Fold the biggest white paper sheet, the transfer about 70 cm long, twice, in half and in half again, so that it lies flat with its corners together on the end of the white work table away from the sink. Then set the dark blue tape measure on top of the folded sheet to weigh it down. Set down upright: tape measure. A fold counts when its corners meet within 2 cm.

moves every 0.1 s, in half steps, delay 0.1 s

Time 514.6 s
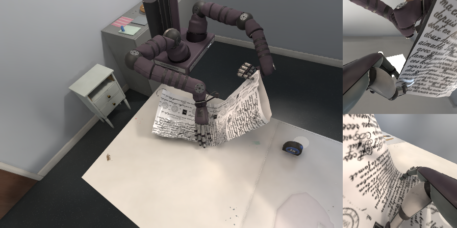C554 R530711369534593483472493404114t518456626i522615641m504671616r482661611l459636596e438624428 L578645395501447415592534480000t514470641i515456642m507463566r491463558l477464552e599643519

Ri499503497
Ri499502497
hold
Ri499499501
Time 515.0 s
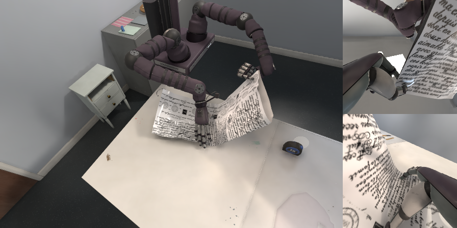C554 R530711369534593485473494404114t518456626i522616638m504671616r482661611l459636596e437625428 L578645395501447415592534480000t514470641i515456642m507463566r491463558l477464552e599643519

Ri500499502
Ri499494504
Ri499493504
Ri499492504
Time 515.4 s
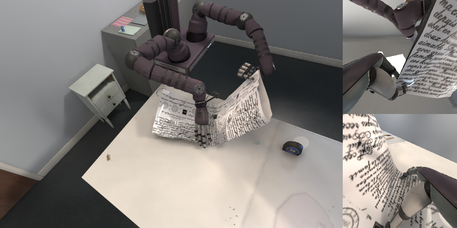C554 R530711369534593485473494404114t518456627i522616639m504671616r482661611l459636596e437624428 L578645395501447415592534480000t514470641i515456642m507463566r491463558l477464552e599643520

hold
Ri498493502
Ri498493501
Ri498497499
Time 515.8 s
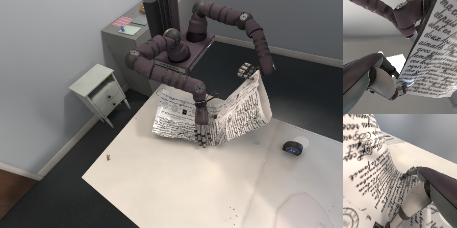C554 R530711369534593483472493404114t518456626i522615640m504671616r482661611l459636596e438624428 L578645395501447415592534480000t514470641i515456642m507463566r491463558l477464552e599643519

Ri498500498
hold
Ri499499499
Ri499498501
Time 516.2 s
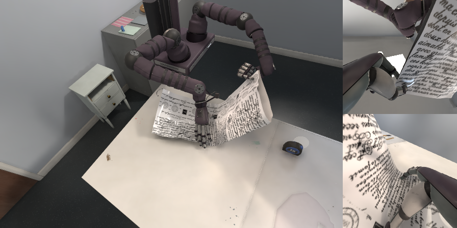C554 R530711369534593485473494404114t518456626i521616638m504671616r482661611l459636596e437624428 L578645395501447415592534480000t514470641i515456642m507463566r491463558l477464552e599643519

Ri500497503
R502506502i500493504 L496494503500500498500
R508508497500500498500i500493504 L488486501497500492500
R515510492500500496500i499493504 L478478499496500483500
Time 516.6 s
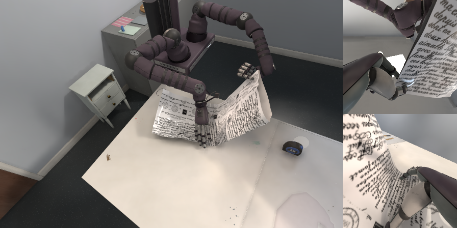C554 R531711369534593484473493404114t518456626i522615640m504671616r482661611l459636596e438625427 L577644395500447415592533480000t514470641i515456642m507463566r491463558l477464552e599643519

R518510488501500494500i499493503 L472474499495500479500
R520510488i498494502 L468476500495500479500
R520510488502500496500i498498499 L468478500495500479500
R520510488502500496500i498503497 L468478502495500479500
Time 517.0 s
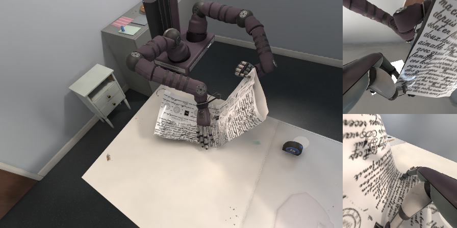C554 R533711366536592483472493404114t518456626i521614641m504671616r482661611l459636596e439626426 L572641395495444417595522479000t514470641i515456642m507463566r491463558l477464552e598639519

R518510488503500494500i499506496 L468478502495502477500
R518508488i500503497 L466478502495502477500
R518508488501500494500i502502498 L466482502496500479500
R517508490i502498501e507526491 L463484504496500479500
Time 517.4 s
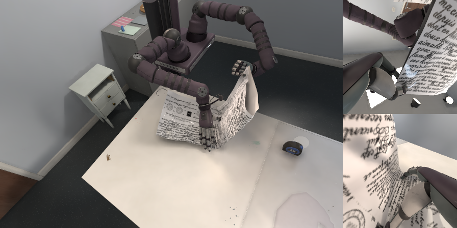C554 R537712364539591484472495404114t518456626i521618636m504671616r482661611l459636596e441628425 L566637394486443419597508478000t514470641i515456642m507463566r491463558l477464552e597634518

R515508490499500496500i502496504 L463486504495500479500
R516506488499500496500i501493505 L464488502495500477500
R516508488499500496500i500493505 L464490502495500477500
R518508486499500496500i497491504 L462492501495500479500
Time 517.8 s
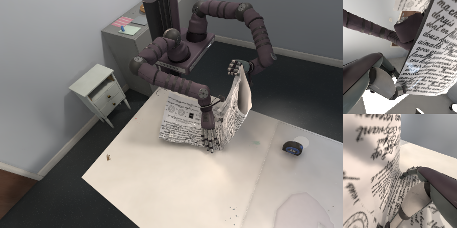C554 R540711362541589483472495404114t519456626i524617639m504671616r482661611l459636596e442631424 L559635394479443420597495478000t514470641i515456642m507463566r491463558l477464552e595628517

R516508488500500496500i495490503 L462494501495500479500
R516508488501500494500i493490502 L462496501495500479500
R517510490i493495500 L462498501495500479500
R517512494503498494500i495499498 L468500502496500481500
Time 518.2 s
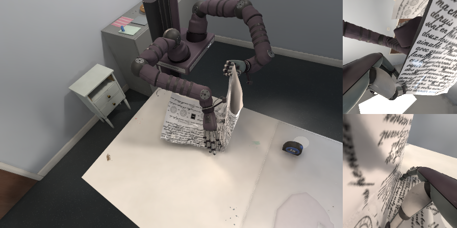C554 R543711358544588480471493405114t518456626i519613640m504671616r482661611l459636596e444633422 L551635394471444423596480479000t514470641i515456642m507463566r491463558l477464552e592623516

Ri498503497 L480498502497500488500
Ri503503497
R502510502i508503499
Ri511501501 L500498504
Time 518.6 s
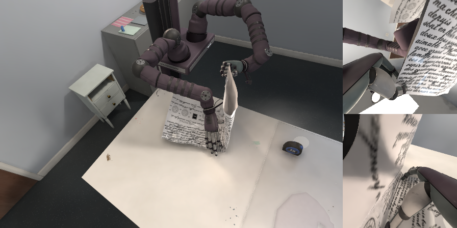C554 R544712358546587481472494404114t519456626i519616636m504671616r482661611l459636596e444634422 L548635394468444423594475479000t514470641i515456642m507463566r491463558l477464552e591621516

Ri509493505 L500498504
Ri503493505
Ri496498502
Ri493499500
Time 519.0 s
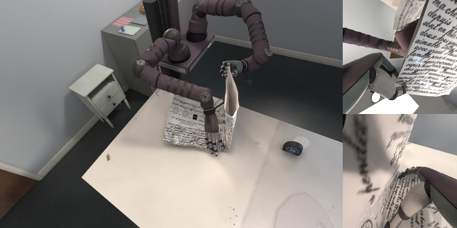C554 R545712358546587482472495404114t519456626i529615640m504671616r482661611l459636596e444635422 L548635394468445423594475479000t514470641i515456642m507463566r491463558l477464552e591621516

Ri493499499
hold
hold
hold
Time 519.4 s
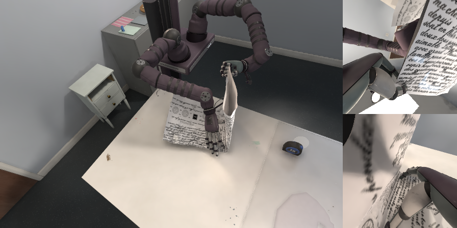C554 R545712358546587482472495404114t519456626i525616638m504671616r482661611l459636596e444635422 L548635394468445423594475479000t514470641i515456642m507463566r491463558l477464552e591621516

hold
hold
hold
hold
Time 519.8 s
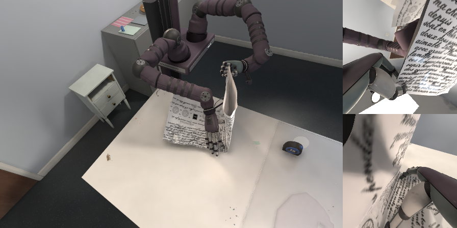C554 R545712358546587482472495404114t519456626i525616638m504671616r482661611l459636596e444635422 L548635394468445423594475479000t514470641i515456642m507463566r491463558l477464552e591621516

hold
hold
hold
R500506498500502500500 L488500503499500494500
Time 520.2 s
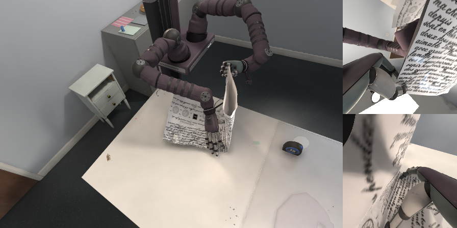C554 R545712358546587482472495404114t519456626i525616638m504671616r482661611l459636596e444635422 L548635394468445423594475479000t514470641i515456642m507463566r491463558l477464552e591621516

R504506497500502498500 L475502503497500488500
R507506493i496498501 L465504504496500481500
R509508491500500496500i494497501 L464504502494500481500
R511508491500500496500i493496502 L463506504494500481500
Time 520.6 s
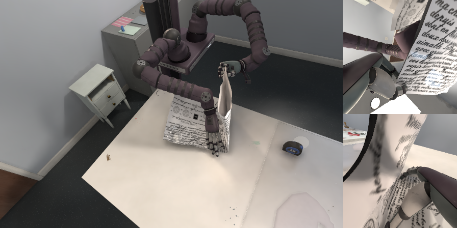C554 R546712357547586481472495404114t519456626i523616638m504671616r482661611l459636596e445635422 L544636394464446424592467479000t514470641i515456642m507463566r491463558l477464552e590619516

R511508493500500496500i493494503 L463508504494500481500
R511510495i495493503 L463510506496500481500
R511512495i498492503 L461510505496500481500
R511512495i501491502 L461510505496500481500
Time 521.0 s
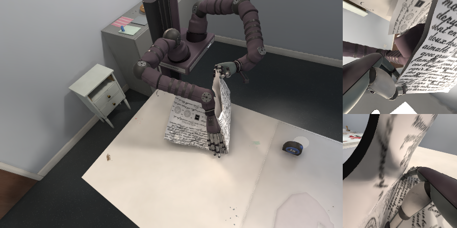C554 R548711355549585480472494404114t519456626i518616639m504671616r482661611l459636596e445636421 L537638395458448426588456481000t514470641i515456642m507463566r491463558l477464552e587616515

R509510495i504492501 L463510506496500481500
R500500496i506495500 L469506506496502485500
R491486495i505495500 L473502507497502490500
R474468481i500499500 L479500507497502494500
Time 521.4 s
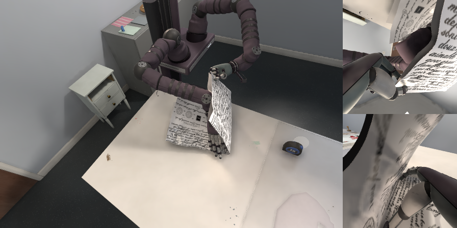C554 R549711354550584482473495404114t522455626i524613639m504671616r482661611l459636596e446637421 L532641395453451427583447482000t514471641i515457642m507463566r491463558l477464552e585614514

R460452465i497503500 L483502506499500494500
R445444453 L487504506499500494500
R436442450 L487504506499500494500
R429440451e467472524 L487506506499500496500
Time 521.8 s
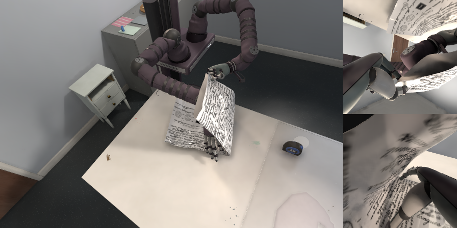C554 R540703346549585482472495404114t518457627i522615639m504671616r482661611l459636596e442630424 L528642395450452427580443482000t514471641i515457642m507463566r491463558l477464552e583612514

R425438454 L485506506499500494500
R420434462 L483508506499500494500
R417430468 L479510507497500490500e484488496
R416426476 L477512509497500490500
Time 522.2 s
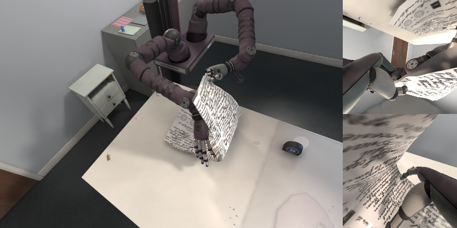C554 R528693339548585481472495404114t518457627i522615639m504671616r482661611l459636596e437626428 L526643396449453428579441483000t514471641i515457642m507463566r491463558l477464552e583611514

R415424484 L475512509497500490500
R416422498 L475514509497500490500
R414420510 L477514507497500490500
R415418518 L477514507497500488500
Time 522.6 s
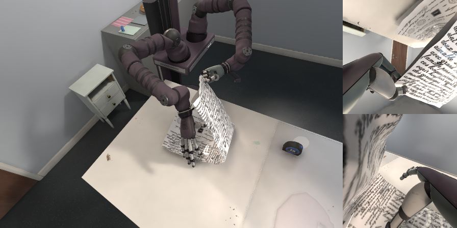C554 R513680336549585481472495404114t518457627i522615639m504671616r482661611l459636596e430620435 L521646397446456429574435484000t514471641i515457642m507463566r491463558l477464552e581609514

R415416522 L477514507497500488500
R414418524 L477514507497500488500
R414420524 L477514507497500490500
R415422522 L477516507497500490500
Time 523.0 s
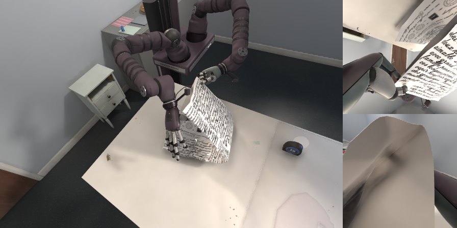C554 R498666340548586481471495404114t518457627i522615639m504671616r482661611l459636596e421615445 L517649397442459429569430485000t514471641i515457642m507463566r491463558l477464552e579608513

R417424522 L475516509497500490500
R421426522 L475516509497500490500
R427430521 L477514507497500490500
R435434518 L479516507497500488500
